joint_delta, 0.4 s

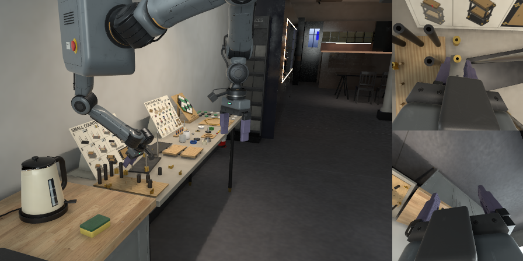R joints -44 118 20 130 -57 -1 145, 336 -364 396, 0 0 -100, 0 -100 0, 94. L joints -5 22 -40 75 56 -89 99, 243 371 64, -26 52 -81, 90 44 -1, 35. Torso joints 785. Base. Camera -364 -1148 690, 55 79 -26, 83 -56 2

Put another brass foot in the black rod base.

R501499500500500500499500 L497491512493496513501509 B500500500
